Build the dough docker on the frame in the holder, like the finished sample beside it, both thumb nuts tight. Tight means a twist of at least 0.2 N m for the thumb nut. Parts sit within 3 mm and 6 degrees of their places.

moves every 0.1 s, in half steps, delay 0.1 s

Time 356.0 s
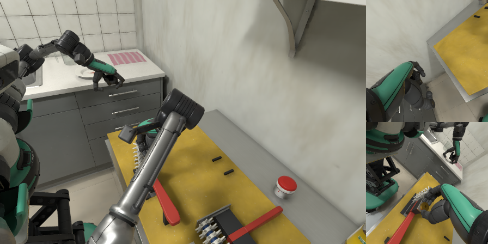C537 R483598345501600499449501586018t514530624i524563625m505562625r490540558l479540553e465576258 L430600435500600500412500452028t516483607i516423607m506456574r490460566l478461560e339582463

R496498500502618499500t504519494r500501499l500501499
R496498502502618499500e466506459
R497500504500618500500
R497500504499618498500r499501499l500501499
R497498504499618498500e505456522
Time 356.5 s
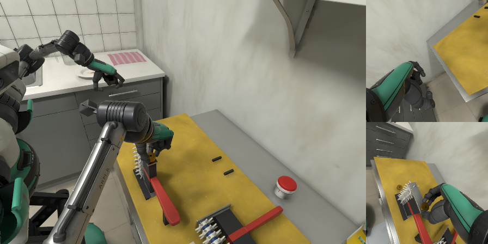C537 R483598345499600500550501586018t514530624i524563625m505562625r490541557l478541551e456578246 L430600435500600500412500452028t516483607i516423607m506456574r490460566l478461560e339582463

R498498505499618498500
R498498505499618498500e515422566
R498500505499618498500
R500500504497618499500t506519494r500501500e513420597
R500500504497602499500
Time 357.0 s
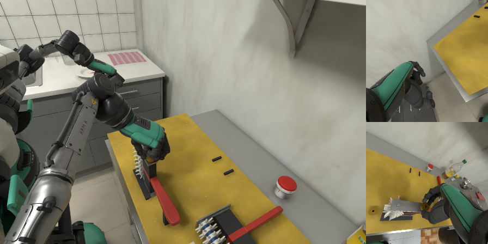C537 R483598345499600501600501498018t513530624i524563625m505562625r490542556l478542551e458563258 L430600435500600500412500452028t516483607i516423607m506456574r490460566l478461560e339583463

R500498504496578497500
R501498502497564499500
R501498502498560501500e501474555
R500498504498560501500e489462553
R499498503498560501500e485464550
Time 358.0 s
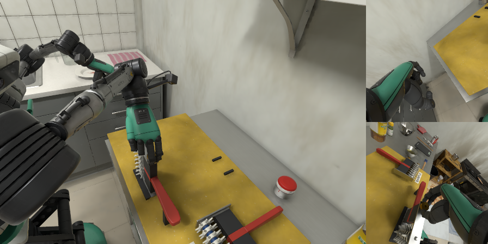C537 R484598346500600500533500405017t514531624i524563625m505563625r490543556l478542551e456544287 L430600435500600500412500452028t516483607i516423607m506456574r490460566l478461560e339582463

R500500500500558500500e483482538
R500500500500542500500
R500498500500520500500
Rt508518494i497489497m500490496
hold
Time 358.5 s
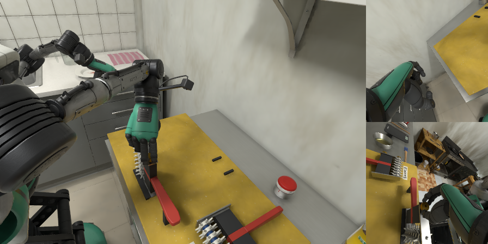C537 R484598345500600500498500400017t512531624i524563625m506563625r490543556l478542551e453541294 L430600435500600500412500452028t516483607i516423607m506456574r490460566l478461560e339582463

hold
Rt510518494
R500500500
hold
Rm500491496
R500500500500500500500t504509498i499495499m500496499
Rt499500500i500501500m500501500
R500500500500472500500t500499500
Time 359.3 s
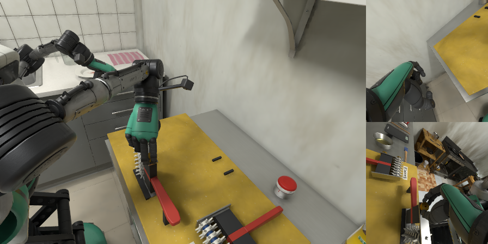C537 R484598345500600500498500400018t513530624i524564625m506563625r490543556l478542551e453541294 L430600435500600500412500452028t516483607i516423607m506456574r490460566l478461560e339582463

R500502500501428502500t501499500i500501500m500501500e492496466
R500500500501400502500t501498500i500502500m500502500
R498500501500390500500t500497500i500503500m500503500
R498498501500388500500t500492500i500507500m500508500r500499504l500499501e516534411
R498498501500388500500t501494500l501498505e529560402
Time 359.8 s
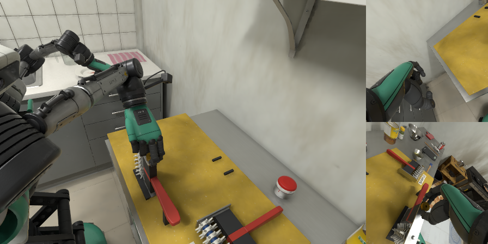C537 R484599346499600500558500419025t513527624i524567626m506567625r490543556l478542551e452541284 L430600435500600500412500452028t516483607i516423607m506456574r490460566l478461560e339583463

R500500500502388499500m501504500r500497504l500498504
R500502500502388499500t501499500r500499505l501499506e520586402
R497500499500388500500r500499505e514596408
R499500498500390500500r500501503l501500504
R499500498500390500500r500500502
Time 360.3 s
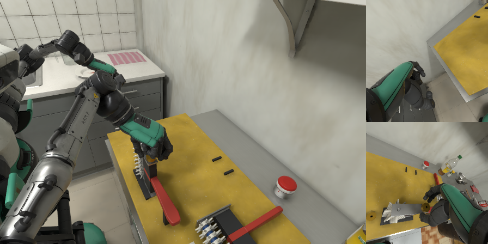C537 R483598346500600500600500508037t514521624i524573626m507573625r490540564l479539558e458561259 L430600435500600500412500452028t516483607i516423607m506456574r490460566l478461560e339582463

R497500499501388502500
R497500499501388502500
R497500499503388501500
R499500498501388502500
R500500500502388504500
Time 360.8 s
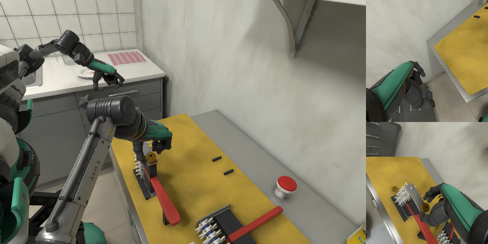C537 R483598345501600499546500589037t514521624i524573626m507573625r490540566l479540560e456578246 L430600435500600500412500452028t516483607i516423607m506456574r490460566l478461560e339582463

R500500500502388504500e526490534
R499500498500388504500
R497500499499386503500
R498500501499386503500i500498500m500499500
R500500500499406503500t501503500m500498500e537484573
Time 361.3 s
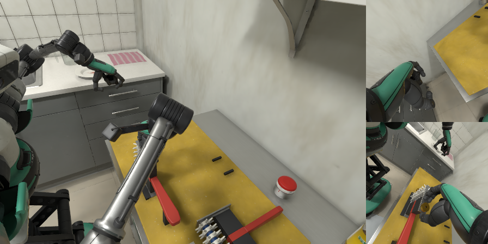C537 R483599345501600500449501586037t514521624i524573626m507573625r490540566l479540560e463577255 L430600435500600500412500452028t516483607i516423607m506456574r490460566l478461560e339582463

R500500500499434503500t501509499i499495499m500496499r500500498l500500498
R498498501499460503500t500501500i500500499m500499500r500500501l500499500
R498498501499476503500i500501500r500500501
R498500501498488501500t500496501l500500501
hold
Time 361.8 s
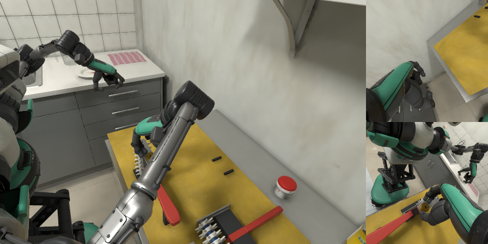C537 R483598345500600501411500546032t515524624i524571625m507571625r490540566l479539559e469575268 L430600435500600500412500452028t516483607i516423607m506456574r490460566l478461560e339582463

Rt500499500
R499498498500500500500
Rt500502500m500499500
Rt500505500i500495500m500495500
R500500500t500505500
Rt500505500i500495500m500495500
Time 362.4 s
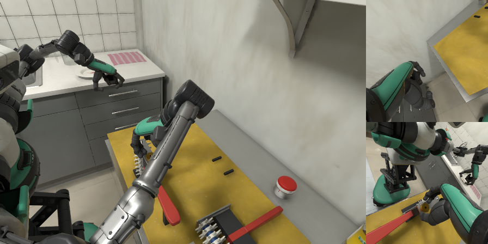C537 R483598345500600500410500544031t515524625i524570625m507569625r490540566l478539560e469575268 L430600435500600500412500452028t516483607i516423607m506456574r490460566l478461560e339582463

Rt500500499i500495500m500495500
Rt500499500i500495500m500495500
Ri500495500m500495500
Ri500495500m499500500
Ri500495500
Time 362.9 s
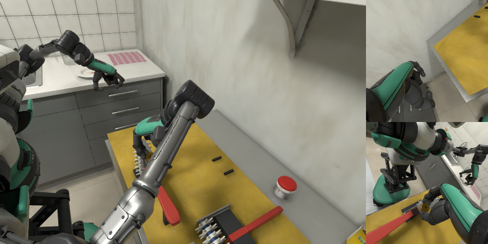C537 R483599345500600500410500544022t515525624i524562625m507562626r490540566l478539560e469575268 L430600435500600500412500452028t516483607i516423607m506456574r490460566l478461560e339582463

Ri500494500
Rt501511498i499496498m500494498r500500499
Rt502521494i498491496m500489496r500500497l501500497
Rt502522493i498490495m500489495
Rt502526491i497488495m500487494r500500497
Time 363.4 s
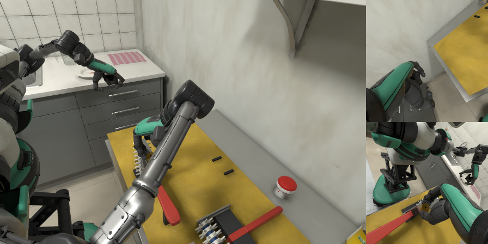C537 R483599345500600500410500544018t515527624i524558625m506561625r490540565l479539559e469575268 L430600435500600500412500452028t516483607i516423607m506456574r490460566l478461560e339582463

R500498500500502500500t503530489i497485494m499485493r500500497l501500497
R500498500500504500500
R498498501500512500500t503530488r500500497l500500498
R499498503500520500500i496486494m500484493r500501497l500500498
R499500503500526500500t503532487i496486494m500483492l500501498
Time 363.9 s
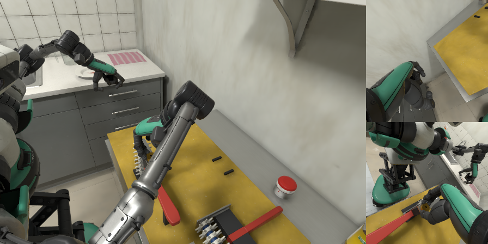C537 R483599345500600500412500548016t515528624i525557625m506561625r490540561l479539555e469575267 L430600435500600500412500452028t516483607i516423607m506456574r490460566l478461560e339582463

R499500503500530500500t505536484i496484492m499481490r500501497l500501498e487498475
R499500503500532500500t507540481i496482491m497479489
R499500503500532500500t509542479i496482491m497478488r500501498l500501499
R499500503500532500500l500501499
R502500504502534499500t513543479r500501499
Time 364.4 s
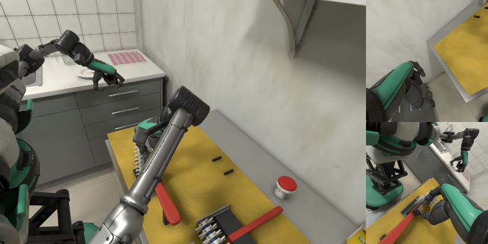C537 R483599345500600500427500569016t509528624i519556624m509561625r490541557l478541552e466576261 L430600435500600500412500452028t516483607i516423607m506456574r490460566l478461560e339582463

R504500507502534499500i503480491m502480489r499502499l500501499
R505498506502534499500
R504498504500526500500
Ri501482492m496479489
hold
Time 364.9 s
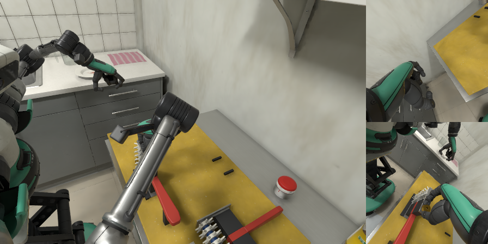C537 R482599345500600500449500586016t511527624i519556624m509561625r490543556l478542551e464577256 L430600435500600500412500452028t516483607i516423607m506456574r490460566l478461560e339582463

Rt512543478m496478488
hold
R502500504500508500500i499484493
R502500504500518500500
R504500503500520500500t513543478m501479489
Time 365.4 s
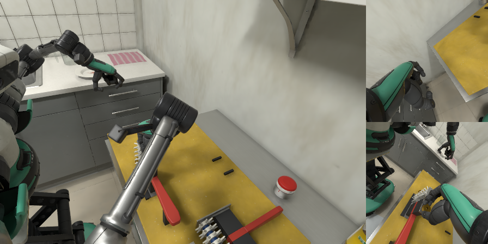C537 R482599345500600500451500587016t511528624i521555624m504561625r490543556l478542551e463577255 L430600435500600500412500452028t516483607i516423607m506456574r490460566l478461560e339582463

R501500502500500500500
Rm498477487
Rm494475486
R498500501500500500500
Rt513543478i499485493m497476486
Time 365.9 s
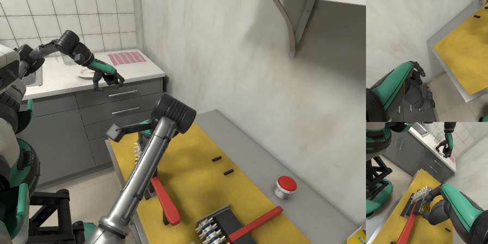C537 R482599345500600500454500589016t512528624i522556624m508562625r490543556l478542551e463578255 L431600435500600500412500452028t516483607i516423607m506456574r490460566l478461560e339582463

R501500502t513540481i499486494m500479489
Rt506519495i499494498m500490496
R499500503500500500500t499500500i498501500m501500500
Rt498499500i499501500m504502501
R499500503500502500500t499499500i499501500m501502500
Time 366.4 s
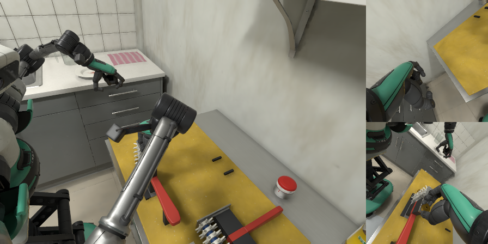C537 R482599345500600500454500589017t512527624i523556625m504562625r490543556l478542551e463578255 L430600435500600500412500452028t516483607i516423607m506456574r490460566l478461560e339582463

R501488502t500499499i499502500m501502500
R501472502t501498499i499504500m501504500
R492462515500494500500t502495500i500513500m501509500r500498504l501498504
R479464538500488500500t503495500i501515500r500499503l500499503
R466468557500470500500i502510501r500498506l501498505e522464561
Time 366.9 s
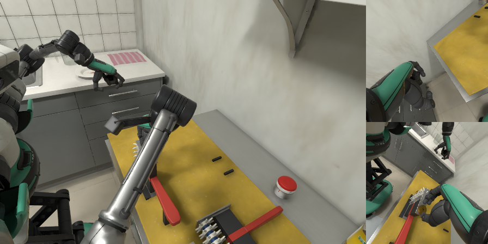C537 R482594346500600500453500588028t512522624i522563625m506568626r490543557l478541552e464576257 L430600435500600500412500452028t516483607i516423607m506456574r490460566l478461560e339582463

R461474569500452500500t502501501i501502501m500501500r500499504l500499503
R461490573500438500500r500500504l500500503
R463512573500432500500t501502500i500499500r500500502l500500503
R469532563500430500500r500500502l501500502e524498602
R477546552500428500500i501500500r500500502e517508592
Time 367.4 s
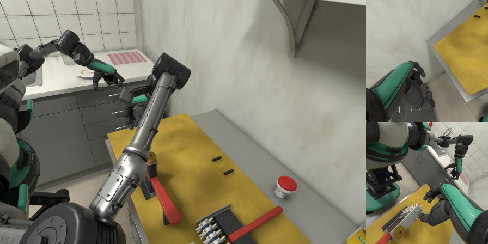C537 R472590364500600500420500560036t515521625i523572626m506572625r490541563l478540558e471570278 L430600435500600500412500452028t516483607i516423607m506456574r490460566l478461560e339582463

R485558541500428500500r500500502l501500501e513514588
R488564533500430500500
R492570524500430500500r500499501l500499501
R494576519500430500500
R497580513500434500500e501532555
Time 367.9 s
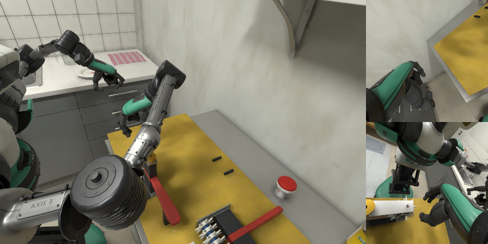C537 R468605374500600500400500498036t515521624i524572626m506572625r490541566l479539559e474574301 L430600435500600500412500452028t516483607i516423607m506456574r490460566l478461560e339582463

R499578512500438500500e497528548
R499566507502452499500e498522537
R500552504500468500500
R501532502500482500500
R502520499500490500500
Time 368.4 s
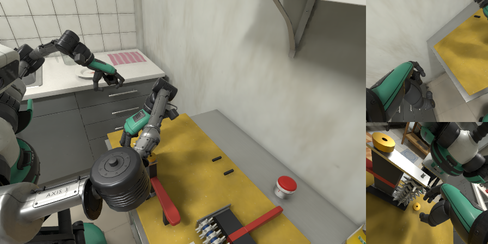C537 R468624377500600500412500452036t515521624i524572626m506572625r490540566l478539560e474582312 L430600435500600500412500452028t516483607i516423607m506456574r490460566l478461560e339582463

R502508499
R500502500
hold
hold
R495518487
R495536476
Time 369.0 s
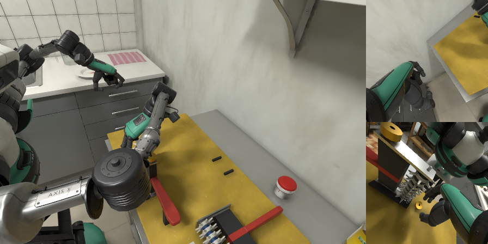C537 R468627377500600500415500448036t515521624i524572626m506572625r490540566l478539560e474583313 L430600435500600500412500452028t516483607i516423607m506456574r490460566l478461560e339582463

R497540481
R499530494t500502501i500496500m501497500
R498518501t500504501i500494500m501495500
R498508501t500505500i500493500m500495500
R500504500t500506500i500493500m500495500
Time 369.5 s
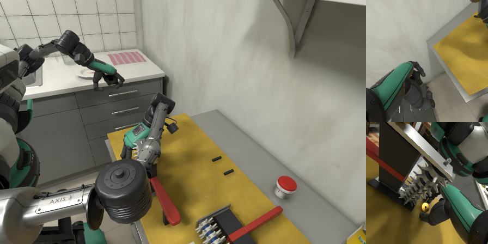C537 R468635374500600500415500448031t515523625i524568626m507569625r490540566l478539560e476587309 L430600435500600500412500452028t516483607i516423607m506456574r490460566l478461560e339582463

Rt500506500i500493500m500495500e499492498
Rt500505500i500493500m500495500
Rt500502499i499497499m500499499
Rt501508497i499496498m500497498r500500499l501501499
Rt502515495i498493497m499494497r500500497l501500497
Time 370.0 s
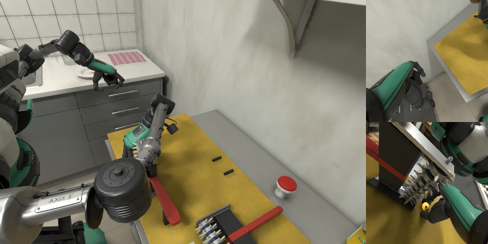C537 R468635374500600500415500448020t515527625i524560626m507564626r490540566l478539560e476586309 L430600435500600500412500452028t516483607i516423607m506456574r490460566l478461560e339582463

Rt501514496l501500497
Rr500500497l501500497
Rt501512497r500500497l501500497
R500498500
R500490500r500500497l500500498
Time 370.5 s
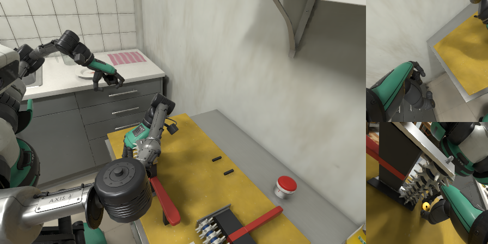C537 R468635374500600500414500448018t515529624i524561626m506564625r490540562l479539556e476586309 L430600435500600500412500452028t516483607i516423607m506456574r490460566l478461560e339582463

R500480500500502500500
R504458503500516500500r500501497l500501498
R508440507500532500500
R511430508500548500500
R513430509500560500500r500501498l500501499e498468470
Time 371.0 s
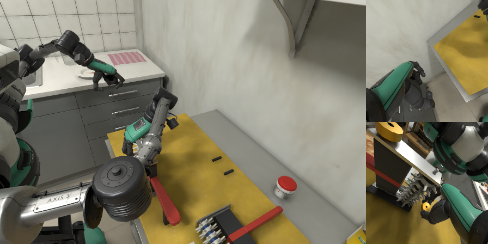C537 R468627375500600500409500458018t515529624i524561626m506564625r490541558l479540553e476584308 L430600435500600500412500452028t516483607i516423607m506456574r490460566l478461560e339582463

R518430504500570500500e498466456
R520426504500572500500e496466453
R523414502502564499500t501514497i499492498r500502499l500501499
R528406497502550499500t501515496i499492497m500494498
R522414478500530500500
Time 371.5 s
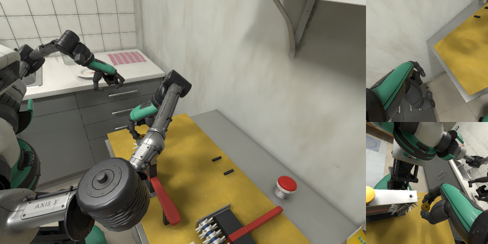C537 R473608376500600500401500516018t515529624i524560626m506564625r490542556l478541551e475575299 L431600435500600500412500452028t516483607i516423607m506456574r490460566l478461560e339583463

R513430460m500493498
R503464452e495484464
R495496458
R492508471
R495508487t502516495i498492497
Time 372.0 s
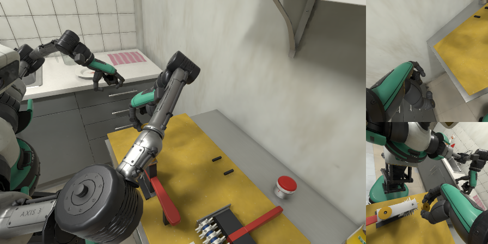C537 R476594367500600500404500529018t514529624i524560625m506564625r490543556l478542551e473571291 L430600435500600500412500452028t516483607i516423607m506456574r490460566l478461560e339582463

R498502496
Rm500492496
hold
hold
R499500498
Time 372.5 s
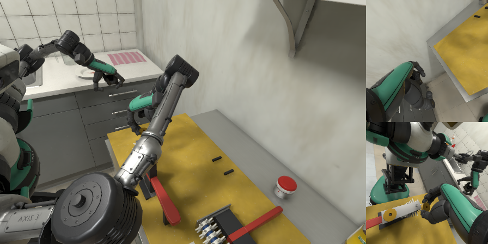C537 R475595366500600500404500529018t515529624i523560625m506563625r490543556l478542551e473571289 L430600435500600500412500452028t516483607i516423607m506456574r490460566l478461560e339582463

R500500496
R498500492
R498500487
R498498487
R498498487
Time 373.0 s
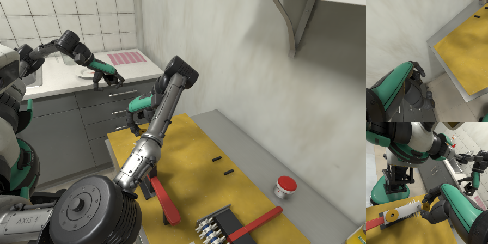C537 R475595364500600500404500529018t515529624i523560625m506563625r490543556l478542551e473572287 L430600435500600500412500452028t516483607i516423607m506456574r490460566l478461560e339582463

R496498488
R496500488
R499500489
R499500489
hold
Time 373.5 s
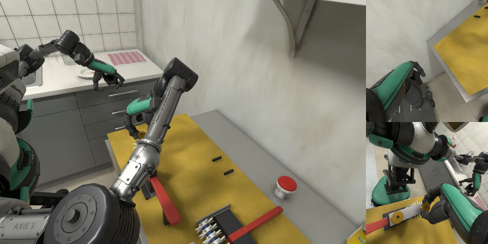C537 R475595361500600500404500529018t515529624i523560625m506563625r490543556l478542551e473572284 L430600435500600500412500452028t516483607i516423607m506456574r490460566l478461560e339582463

R498502496
R498506501
R500510500
R500510500
R500510500
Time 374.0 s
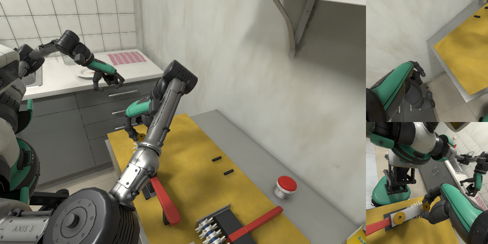C537 R474596360500600500404500529018t515529624i523560625m506563625r490543556l478542551e473573283 L430600435500600500412500452028t516483607i516423607m506456574r490460566l478461560e339582463

R500508500
R500498500t501518495i499492498m500493498
R500498500
hold
hold
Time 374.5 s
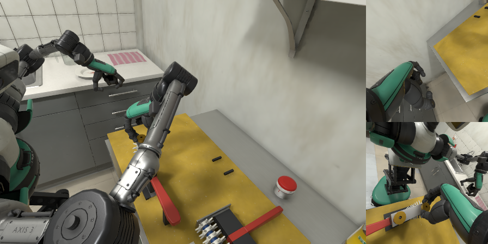C537 R474597360500600500404500529018t514529624i524560625m506564625r490543556l478542551e473574283 L430600435500600500412500452028t516483607i516423607m506456574r490460566l478461560e339582463

hold
hold
hold
R500498500
R500494500
hold
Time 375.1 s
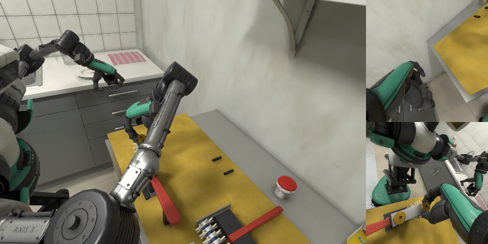C537 R474597360500600500404500529018t514530624i524560626m506564625r490543556l478542551e473573283 L430600435500600500412500452028t516483607i516423607m506456574r490460566l478461560e339582463

R501496502
R501502502
R501506502
R500508500
R500508500
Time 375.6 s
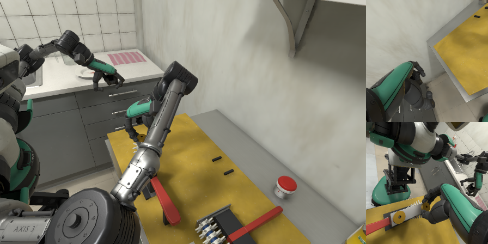C537 R475597361500600500404500529018t514530624i524560626m506564625r490543556l478542551e473574283 L430600435500600500412500452028t516483607i516423607m506456574r490460566l478461560e339582463

R500500500
hold
hold
hold
hold
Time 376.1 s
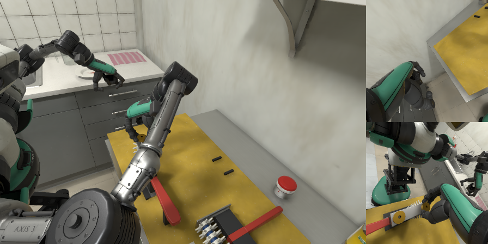C537 R475597361500600500404500529018t514530624i524560626m506564625r490543556l478542551e473574283 L430600435500600500412500452028t516483607i516423607m506456574r490460566l478461560e339582463

hold
R500500500
R500496500
R498492501t503517495m499491497
hold
R496496500
R496502500
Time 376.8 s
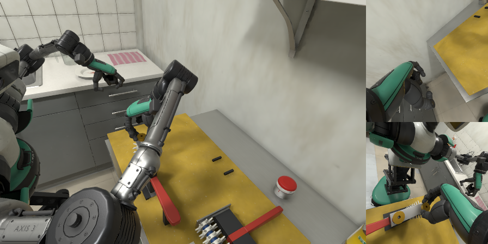C537 R475596361500600500404500529018t515529624i524560626m506563625r490543556l478542551e473573284 L430600435500600500412500452028t516483607i516423607m506456574r490460566l478461560e339582463

R498506501
R500508500
R500508500
hold
hold
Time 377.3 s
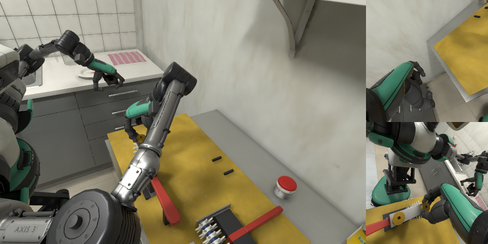C537 R474598361500600500404500529017t515529624i524560626m505563625r490543556l478542551e474574283 L430600435500600500412500452028t516483607i516423607m506456574r490460566l478461560e339582463

hold
R498500501500550500500t500518494i498490497m500492496
R496500502500598500500t500519494m500491496e477500411
R496496500502620499500t500520493
R496496502502622499500e460492408
